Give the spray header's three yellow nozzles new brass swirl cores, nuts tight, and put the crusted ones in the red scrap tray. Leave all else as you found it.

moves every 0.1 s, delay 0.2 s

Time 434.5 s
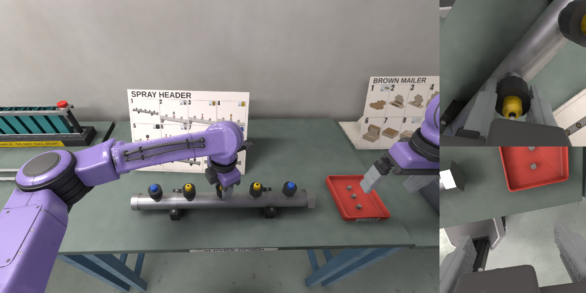C545 R600602316498600498600502501094e634570244 L504631333501600498452502587037e422579306 E500546

hold
L500500501500506500500
L500500500500509500500e501506500
L500500500500512500500
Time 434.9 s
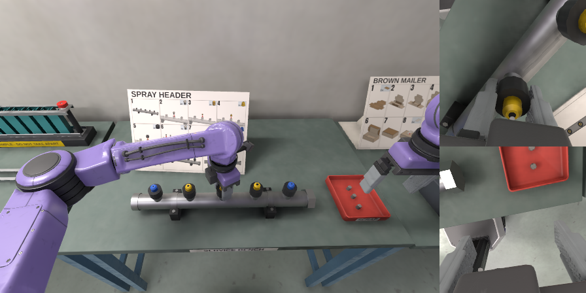C545 R600602316498600498600502501094e634570244 L504631333501600498454502589037e422579306 E500546

L500500500500513500500
hold
hold
L499500500500504500500
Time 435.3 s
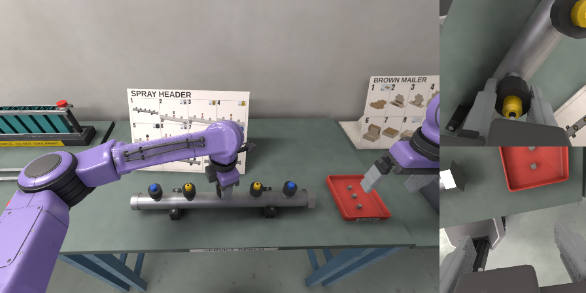C545 R600601316498600498600502501094e634570244 L504630333501600498462502592037e423580306 E500546

hold
hold
hold
L499500500500502500517
hold
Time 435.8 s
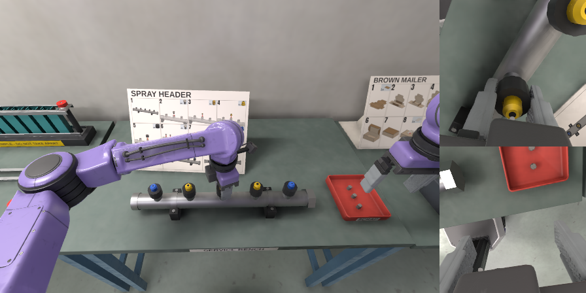C545 R600601316498600498600502501094e634570244 L504630333501600498464502593037e423580306 E500546

hold
L500500500
hold
hold
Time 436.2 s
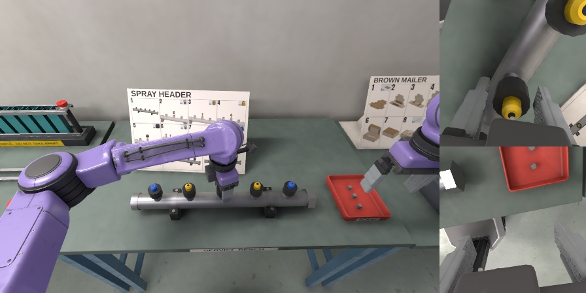C545 R600601316499600498600501501094e634570244 L504630333501600498465502594054e423580306 E500546

L500496500500498500500
L500492500500495500500
L500486500500491500500
L500481500500488500500
L500476500500485500500
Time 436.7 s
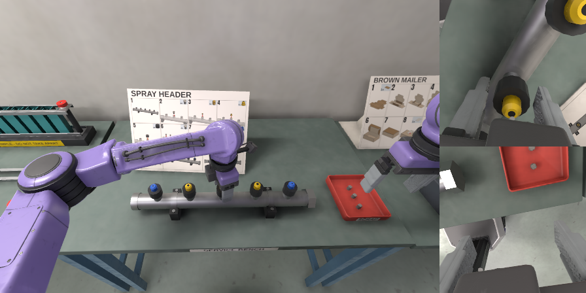C545 R600601316499600498600502501094e634570244 L504629333501600498463502593054e423578306 E500546

L500472500500483500500e500479500
L498469500500481500500
L495467500500479500500
L486473499500477500500
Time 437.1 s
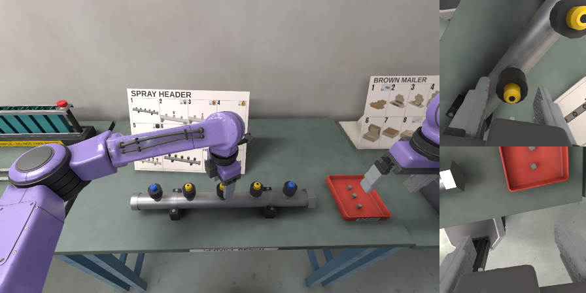C545 R600601316499600498600501501094e634570244 L504621333502600498446502584054e423572306 E500546

L476480499500476500500
L467488499500476500500e471487489
L462494499500476500500
L461498499499476500500
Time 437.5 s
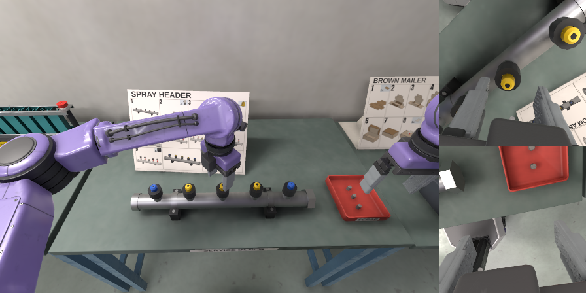C545 R599602316498600498600502501094e634570244 L499614333502600499429502571054e417565304 E500546

L462499499499476500500
L465500499499477500500
L467502499500479501500e473498487
L474506500500482501500
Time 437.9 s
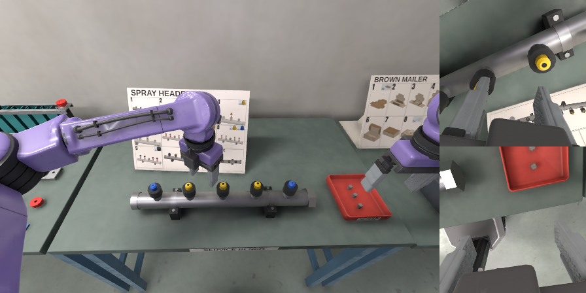C545 R600600316499600498600502501094e634569244 L487612333503600499414503550054e407562299 E500546

L481511500500484501500
L489514500500487500500
L494513500500490500500
L498509500500494500500
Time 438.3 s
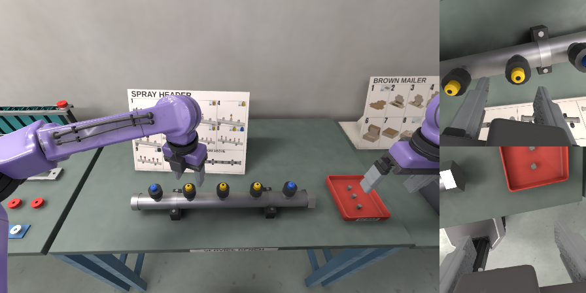C545 R600602316499600498600501501094e634570244 L478616333502600500405502531054e402564297 E500546

hold
L500502499
hold
hold
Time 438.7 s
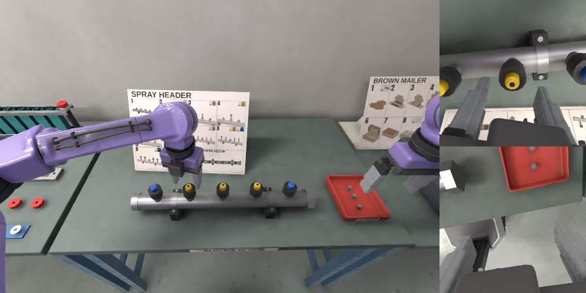C545 R600602316498600498600502501094e634570244 L478618333502600500403502526054e401565297 E500546

hold
L500507500
L500515500
L500524500
L500528500
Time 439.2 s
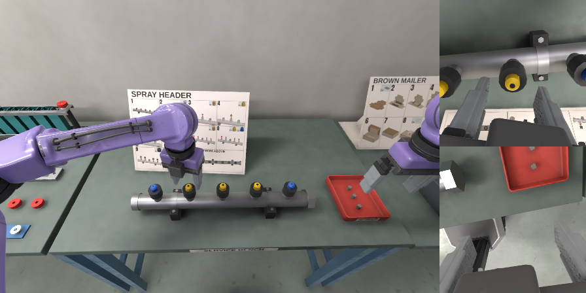C545 R600602316499600498600502501094e634570244 L478621333502600500403502526054e401566297 E500546

L500529500e499517501
L500526499
L500518499
hold
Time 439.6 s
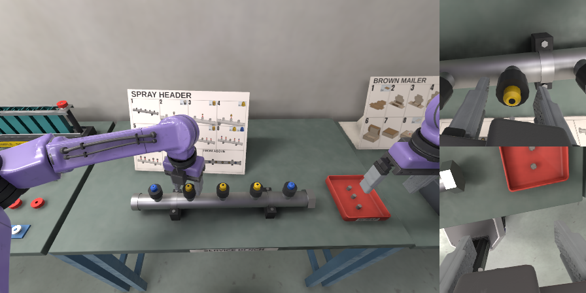C545 R600601316499600498600502501094e634570244 L478629333502600500403502526054e401570297 E500546

hold
L500501500500500500491
hold
hold
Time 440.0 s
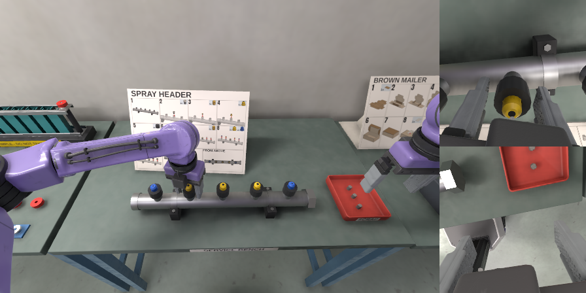C545 R600601316499600498600502501094e634570244 L478630333502600500403502526045e401571297 E500546

hold
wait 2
L500500500500500500460
L500500500500500500460
L500500500500500500490
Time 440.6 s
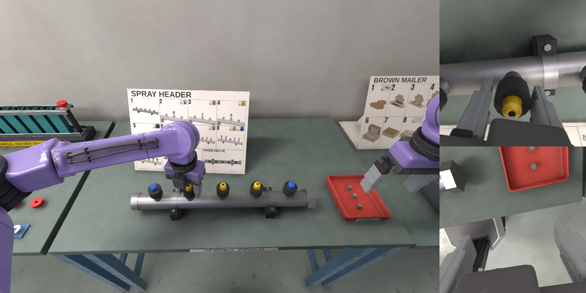C545 R600601316499600498600502501094e634570244 L478630333502600500403502526036e401571297 E500546

L500500500500500500490
L500500500500500500490
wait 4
L500500500500502500500
L500500500500505500500
L500500500500509500500
L500500500500513500500
L500500500500515500500
L500500500500516500500
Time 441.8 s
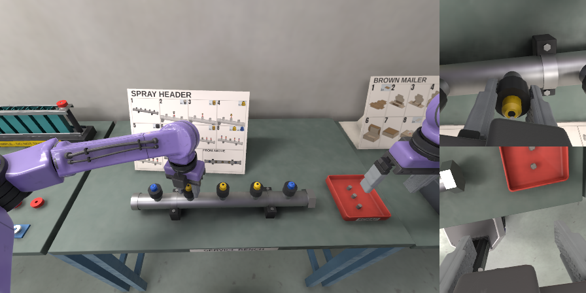C545 R600601316499600498600502501094e634570244 L478630333502600500404502529036e401571297 E500546

L500500500500516500500
L500500500500516500500e499507500
L499500499500516500500
L499500500500515500500
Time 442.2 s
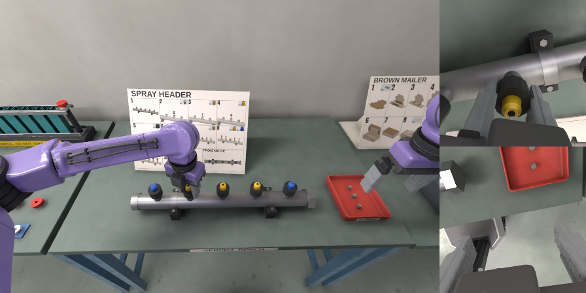C545 R600601316499600498600502501094e634570244 L478630333502600499410502543037e401572297 E500546

L499500500500511500500
hold
L500500500500504500500
hold
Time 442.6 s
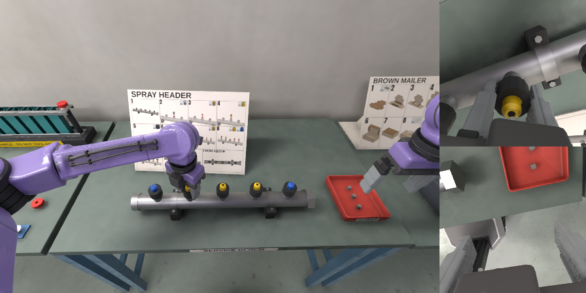C545 R600602316498600498600502501094e634570244 L478631333502600499415502553038e401574297 E500546

hold
L499500500500506500500
L499500500500510500500
L499500500500513500500
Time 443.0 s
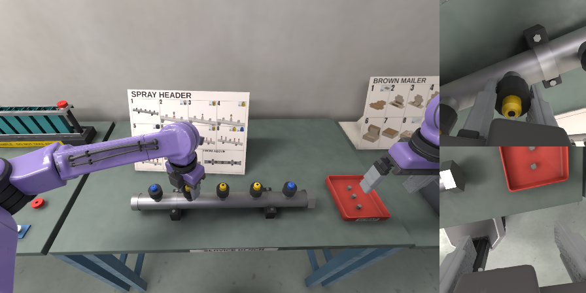C545 R600602316498600498600502501094e634570244 L478631333502600499416502554037e401574297 E500546

L499500500500514500500
L499500500500514500500
L499500500500514500500
L499500500500514500500e500507500
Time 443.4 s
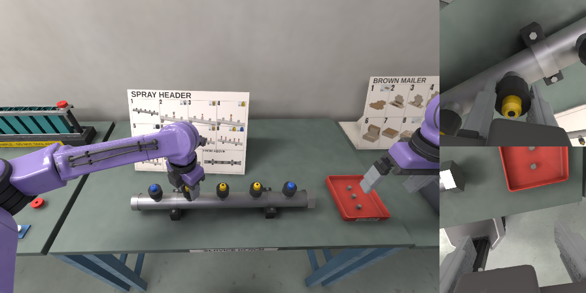C545 R600602316498600498600502501094e634570244 L478631333502600499424502565038e401575297 E500546

L500500500500514500500
L500500500500514500500
L500500500500514500500
hold
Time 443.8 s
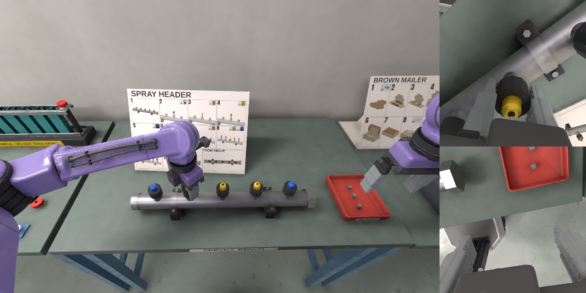C545 R600601316498600498600502501094e634570244 L479630333502600498435502576037e401575297 E500546

L499500500500507500500
hold
hold
hold
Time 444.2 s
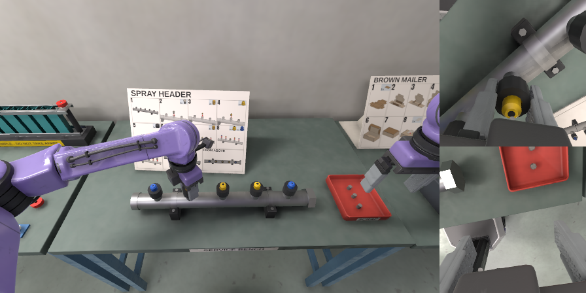C545 R600601316498600498600502501094e634570244 L479630333502600498439502579036e401576297 E500546

hold
L499500500500503500518
hold
hold
hold
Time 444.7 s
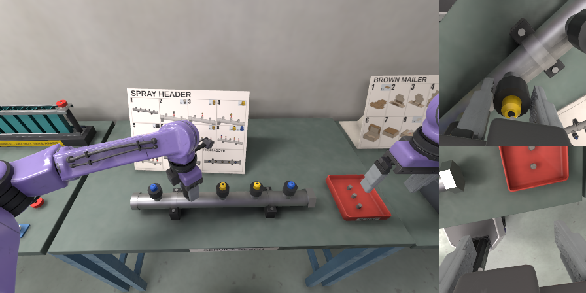C545 R600601316499600498600501501094e634570244 L479630333502600498440502580054e401576297 E500546

hold
hold
L500494499
L500487499
L500476500
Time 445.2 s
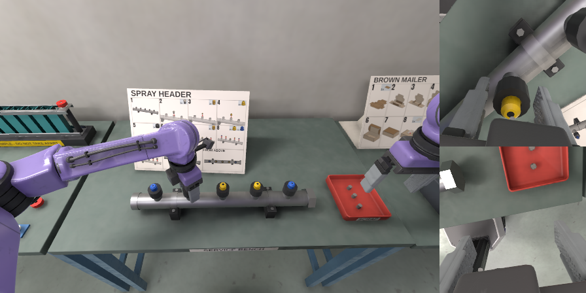C545 R600601316499600498600502501094e634570244 L479629332502600498441502581054e401576297 E500546

L500467500
L498459499e500478499
L495454497500500500503
L484453491
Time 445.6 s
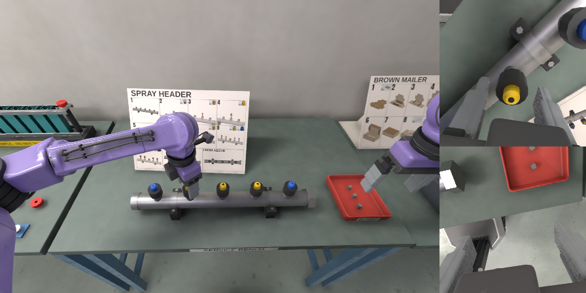C545 R600601316499600498600501501094e634570244 L479621332502600498441502581054e401571297 E500546

L473456484500500500508
L462460477
L455464472500500500508e463485466
L451466469
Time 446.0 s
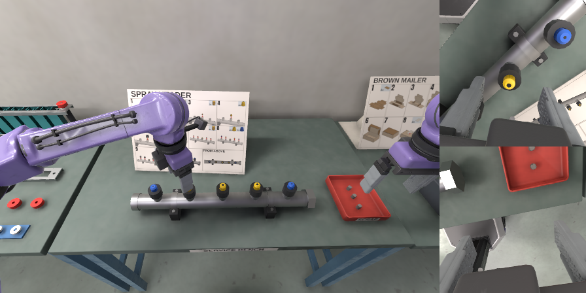C545 R600601316498600498600502501094e634570244 L470606328502600499441502581074e395564292 E500546

L450468468499500501507
L450468469
L451469470499500501507
L453471471
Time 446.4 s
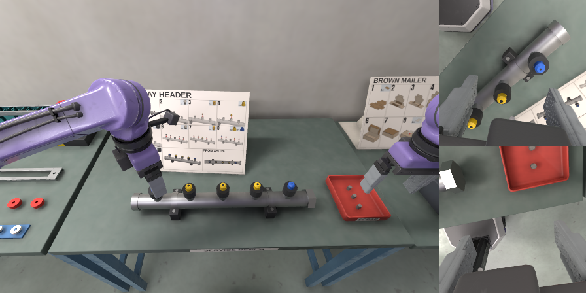C545 R600601316498600498600502501094e634570244 L455596318502600499441502581088e383560279 E500546

L456473472499500500504
L461476475
L466479479499500500503
L473483483
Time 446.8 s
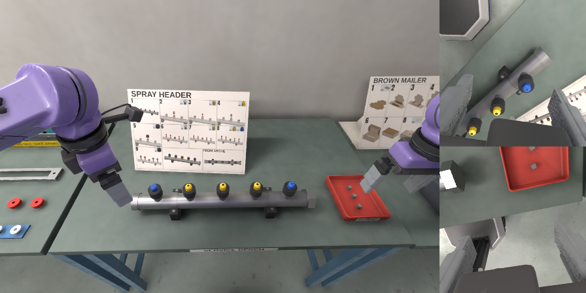C545 R600601316498600498600502501094e634570244 L442588310502600499441502581094e375559266 E500546

L479487487
L486492492
hold
L497499498
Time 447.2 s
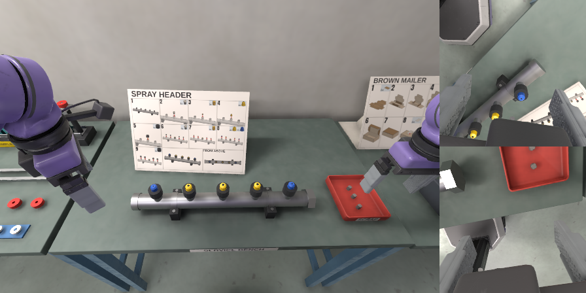C545 R600601316498600498600502501094e634570244 L436584306502600499441502581094e371560258 E500546

hold
hold
hold
hold
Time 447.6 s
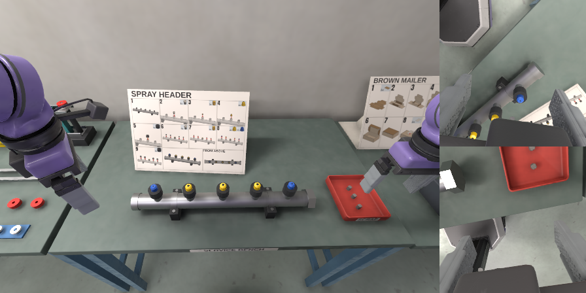C545 R600601316499600498600502501094e634570244 L435584306502600498441502581094e371560258 E500546

hold
hold
hold
hold
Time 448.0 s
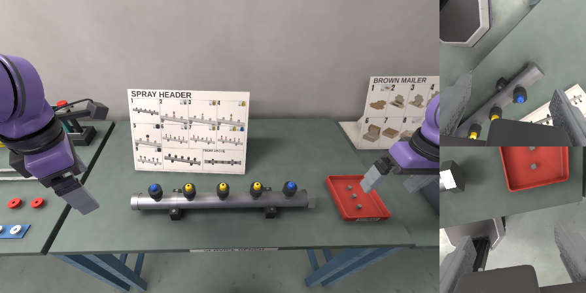C545 R600601316499600498600501501094e634570244 L435584306502600498441502581094e371560258 E500546

hold
hold
hold
hold
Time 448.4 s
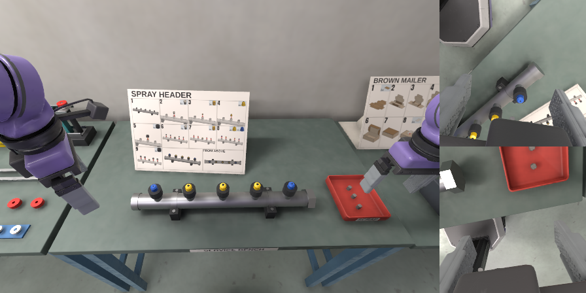C545 R600601316499600498600501501094e634570244 L435584306502600498441502581094e371560258 E500546

done
